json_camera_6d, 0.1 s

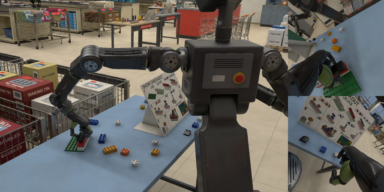R 398 88 1644, -2 94 35, -79 -23 57, 26, tips 16 18 106, 16 76 108, 6 43 74, -10 40 67, -21 39 60. L -301 201 1407, -3 93 35, -100 -5 5, 16, tips 18 -25 107, 18 -66 108, 6 -45 62, -10 -43 56, -22 -42 50. Base. Camera 748, 2 -94 -35
{"right": {"position": [0.398, 0.088, 1.644], "rotation": [-0.618, 0.261, -0.741, -0.786, -0.231, 0.574], "gripper": 0.026, "thumb": [0.016, 0.018, 0.106], "index": [0.016, 0.076, 0.108], "middle": [0.006, 0.043, 0.074], "ring": [-0.010, 0.040, 0.067], "little": [-0.021, 0.039, 0.060]}, "left": {"position": [-0.301, 0.201, 1.407], "rotation": [-0.065, 0.351, -0.934, -0.997, -0.049, 0.051], "gripper": 0.016, "thumb": [0.018, -0.025, 0.107], "index": [0.018, -0.066, 0.108], "middle": [0.006, -0.045, 0.062], "ring": [-0.010, -0.043, 0.056], "little": [-0.022, -0.042, 0.050]}, "base": [0.000, 0.000, 0.000]}

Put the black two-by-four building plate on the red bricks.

{"right": {"position": [0.398, 0.088, 1.644], "rotation": [-0.618, 0.261, -0.741, -0.786, -0.231, 0.574], "gripper": 0.027, "thumb": [0.017, 0.018, 0.106], "index": [0.016, 0.076, 0.108], "middle": [0.006, 0.043, 0.074], "ring": [-0.010, 0.040, 0.066], "little": [-0.022, 0.039, 0.059]}, "left": {"position": [-0.300, 0.202, 1.407], "rotation": [-0.065, 0.334, -0.940, -0.998, -0.045, 0.053], "gripper": 0.001, "thumb": [0.018, -0.036, 0.102], "index": [0.020, -0.052, 0.101], "middle": [0.006, -0.045, 0.063], "ring": [-0.010, -0.044, 0.055], "little": [-0.021, -0.042, 0.050]}, "base": [0.000, 0.000, 0.000]}
